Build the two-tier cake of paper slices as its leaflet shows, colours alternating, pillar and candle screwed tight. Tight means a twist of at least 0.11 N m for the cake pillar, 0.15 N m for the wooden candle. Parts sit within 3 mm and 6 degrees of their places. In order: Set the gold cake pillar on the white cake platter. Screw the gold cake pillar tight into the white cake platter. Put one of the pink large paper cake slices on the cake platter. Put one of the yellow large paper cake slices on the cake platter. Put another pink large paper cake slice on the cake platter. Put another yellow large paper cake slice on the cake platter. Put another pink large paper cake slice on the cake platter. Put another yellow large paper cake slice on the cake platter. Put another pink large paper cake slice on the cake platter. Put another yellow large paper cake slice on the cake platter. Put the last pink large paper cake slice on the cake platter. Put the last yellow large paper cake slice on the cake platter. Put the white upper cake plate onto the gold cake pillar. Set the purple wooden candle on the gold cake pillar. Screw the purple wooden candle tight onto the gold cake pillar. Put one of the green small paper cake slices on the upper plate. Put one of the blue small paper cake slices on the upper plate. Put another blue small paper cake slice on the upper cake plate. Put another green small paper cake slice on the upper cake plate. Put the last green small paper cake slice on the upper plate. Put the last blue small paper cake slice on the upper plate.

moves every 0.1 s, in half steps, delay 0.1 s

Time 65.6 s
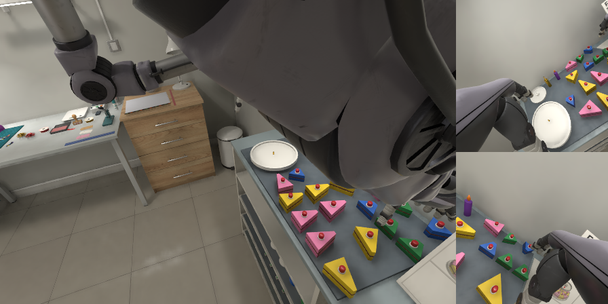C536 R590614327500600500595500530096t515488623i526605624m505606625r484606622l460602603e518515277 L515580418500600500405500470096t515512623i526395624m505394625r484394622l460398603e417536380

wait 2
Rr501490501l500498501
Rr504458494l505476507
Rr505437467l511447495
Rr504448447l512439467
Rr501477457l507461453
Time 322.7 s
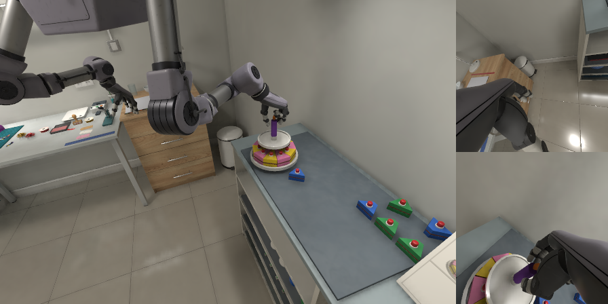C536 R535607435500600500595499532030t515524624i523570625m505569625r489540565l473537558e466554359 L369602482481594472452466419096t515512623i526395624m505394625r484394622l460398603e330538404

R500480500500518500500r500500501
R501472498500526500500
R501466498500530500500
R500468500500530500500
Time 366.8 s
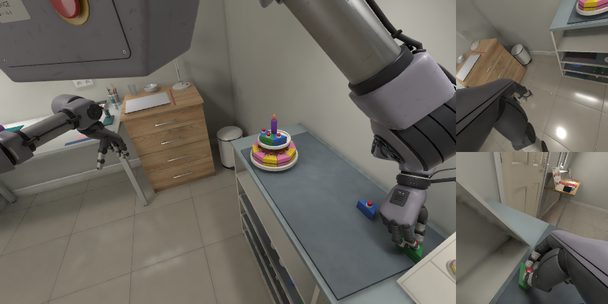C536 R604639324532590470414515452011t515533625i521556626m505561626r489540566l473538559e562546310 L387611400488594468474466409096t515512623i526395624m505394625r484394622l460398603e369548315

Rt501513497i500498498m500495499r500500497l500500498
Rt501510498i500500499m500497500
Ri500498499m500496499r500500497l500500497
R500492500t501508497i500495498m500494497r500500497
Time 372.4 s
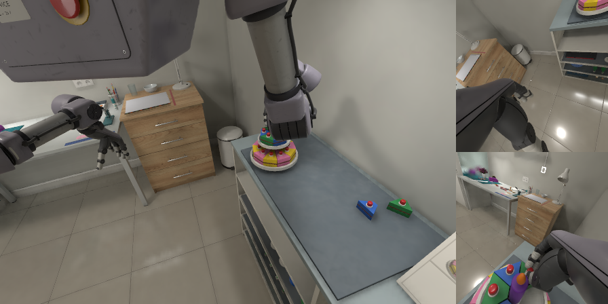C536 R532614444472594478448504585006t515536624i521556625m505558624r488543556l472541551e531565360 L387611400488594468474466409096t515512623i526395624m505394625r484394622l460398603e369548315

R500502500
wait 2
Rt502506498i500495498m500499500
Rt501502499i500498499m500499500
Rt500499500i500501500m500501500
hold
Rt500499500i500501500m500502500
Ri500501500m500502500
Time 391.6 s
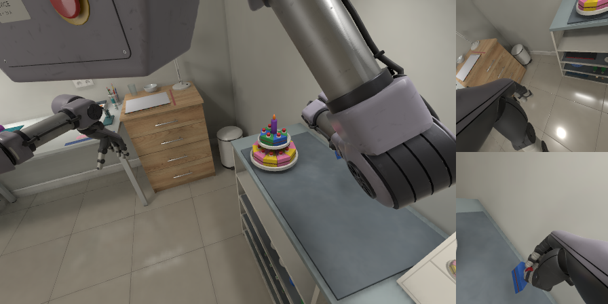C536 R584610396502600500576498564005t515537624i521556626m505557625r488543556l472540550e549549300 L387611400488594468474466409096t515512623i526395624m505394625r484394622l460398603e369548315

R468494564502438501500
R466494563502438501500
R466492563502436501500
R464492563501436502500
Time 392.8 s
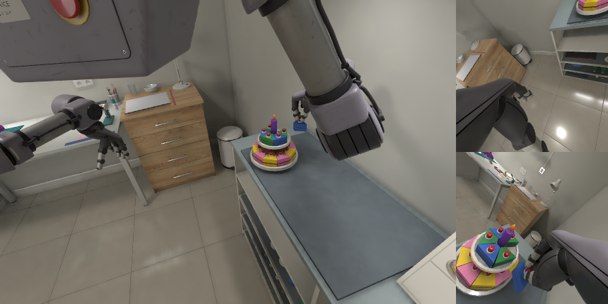C536 R558604435499600505445496584005t515537624i521556626m505556625r488543556l472540550e550560337 L387611400488594468474466409096t515512623i526395624m505394625r484394622l460398603e369548315

R453494543499444502500
R457498529499452502500
R464504511499462502500t503511497i499492497
R473506499500472500500
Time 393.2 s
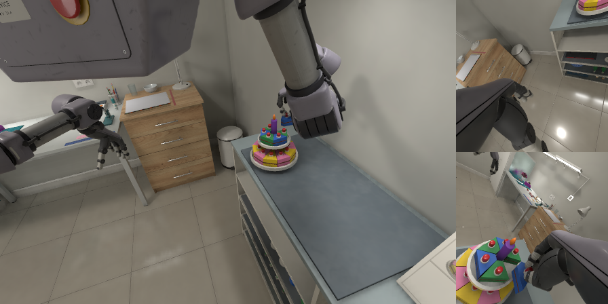C536 R548603444497600504416495554005t515537624i521556626m505556625r488543556l472540550e543561357 L387611400488594468474466409096t515512623i526395624m505394625r484394622l460398603e369548315

R483506493500484500500
R491504493500490500500
R494504492500494500500
R495504495500496500500
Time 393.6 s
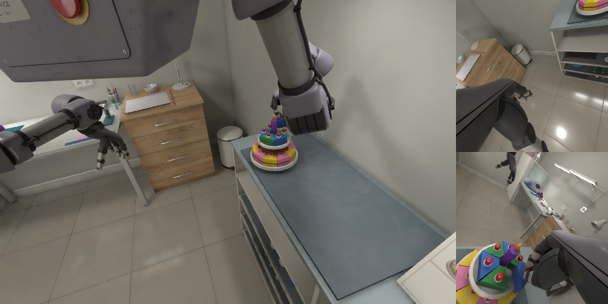C536 R544605443496600504408495540005t516536625i521556626m505556625r488543556l472540550e540562361 L387611400488594468474466409096t515512623i526395624m505394625r484394622l460398603e369548315

R497502497
hold
hold
Rt501512496m500496498
R500502500
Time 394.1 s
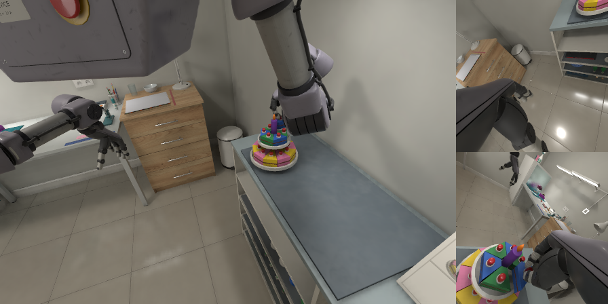C536 R543605443496600504408495538005t516536625i521556626m505556625r488543556l472540550e540562360 L387611400488594468474466409096t515512623i526395624m505394625r484394622l460398603e369548315

R501510498496500501500
R499518498491500502500
R497522497493500502500
R495524495
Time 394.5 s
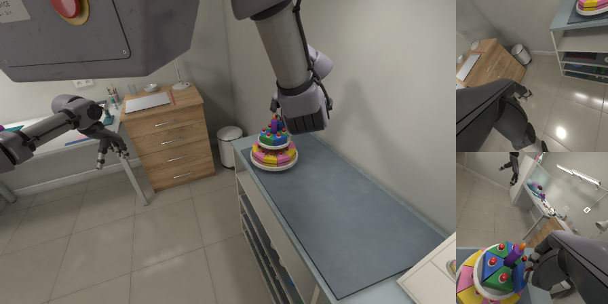C536 R543607442495600500408495538005t515536625i521556626m505556625r488543556l472540550e539562362 L387611400488594468474466409096t515512623i526395624m505394625r484394622l460398603e369548315

R493520494
R493516496
R497514497
R501512498
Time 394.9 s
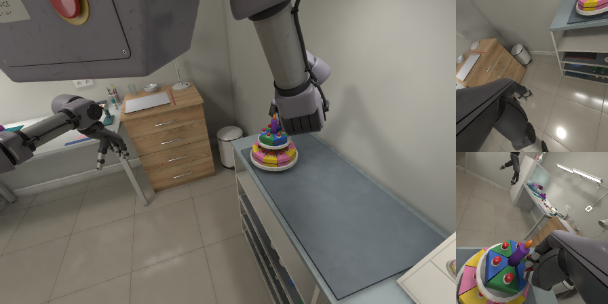C536 R542611441494600499408495538005t515536625i521556626m505556625r488543556l472540550e538563361 L387611400488594468474466409096t515512623i526395624m505394625r484394622l460398603e369548315

R502510501
R501506502
R501504502
R502504501
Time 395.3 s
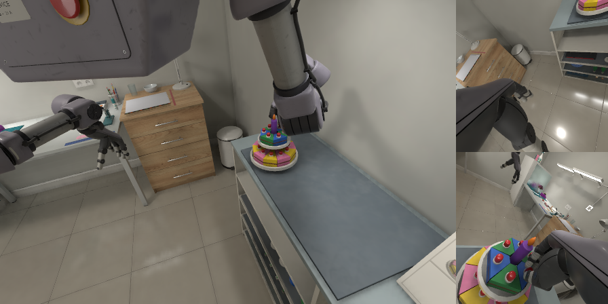C536 R542614441494600499408495538005t515536625i521556626m505556625r488543556l472540550e537563362 L387611400488594468474466409096t515512623i526395624m505394625r484394622l460398603e369548315

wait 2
Rt501509498i500494498m500497499
Rt500503499i500498499m500499499
Rt500499500i500501500m500501500
hold
Rt500499500m500501500
Rt500499500i500501500m500501500
Rt500497500i500503500m500503500
Rt500495500i501507499m500506500r500499503l500499503
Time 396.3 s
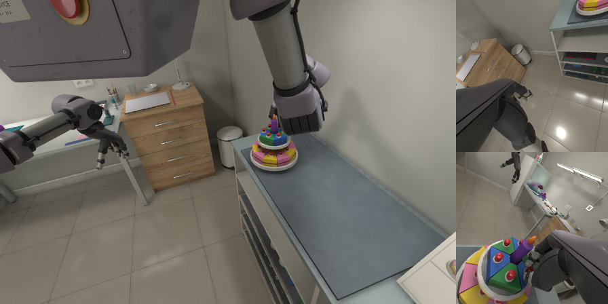C536 R542614441495600499408495538008t515535625i521558626m505558625r488543556l472540550e537563362 L387611400488594468474466409096t515512623i526395624m505394625r484394622l460398603e369548315

Rt500497500i501505499r500497506l500499504
Ri500502500m500502501r500497507l500499504
Rm500499500r500498506l500499505
Ri500499500r500500504l500499504
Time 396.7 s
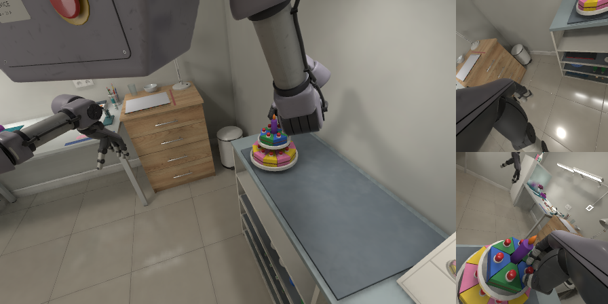C536 R542614441495600499408495538018t515531625i522564625m505564625r489540561l473539554e537563362 L387611400488594468474466409096t515512623i526395624m505394625r484394622l460398603e369548315

Rr500500503l500499504
hold
hold
R499482502
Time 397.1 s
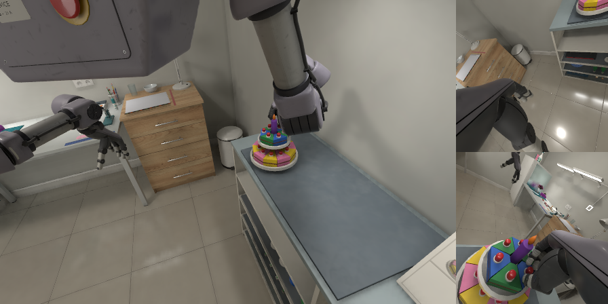C536 R542614441495600499408495538016t515531625i522563625m505562625r489540566l473538559e537563362 L387611400488594468474466409096t515512623i526395624m505394625r484394622l460398603e369548315

R502466501
R511468491501500498500
R522476475501502498500
R535488458501504498500
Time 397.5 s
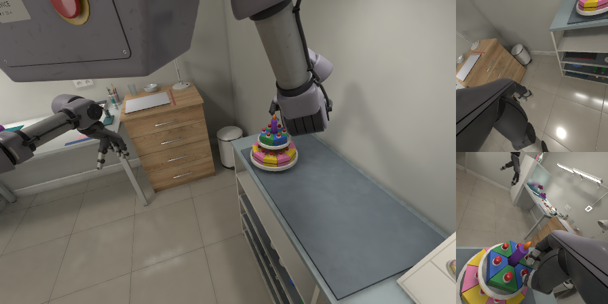C536 R544608440496600500408496539016t515531625i522563625m505562625r489540566l473538559e539562360 L387611400488594468474466409096t515512623i526395624m505394625r484394622l460398603e369548315

R547500444503506497500
R546502446503506497500
R538500454
R525496470502502499500
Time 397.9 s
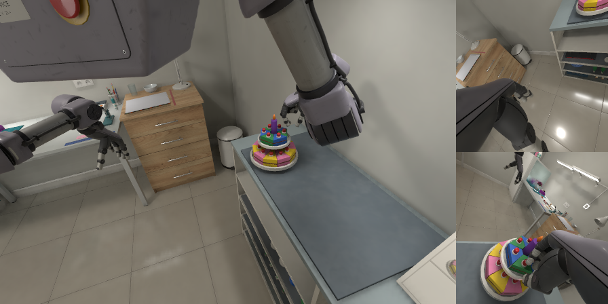C536 R553607429498600501409498542016t515531625i522563625m505562625r489540566l473538559e549560347 L387611400489594468474466409096t515512623i526395624m505394625r484394622l460398603e369548315

R518496480
R511498489
R505498495
hold
